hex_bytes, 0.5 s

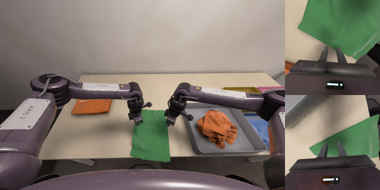R 175 631 292, -1 100 -1, -43 -1 -90, 31. L -38 632 295, 0 100 -1, 36 -1 -93, 29. Base. Head 0 50. Camera 725, 0 77 64, 100 0 0

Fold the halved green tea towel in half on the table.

5EE3A478E7BA7E3C1497DA163287AB7F0817493A33800800800800800
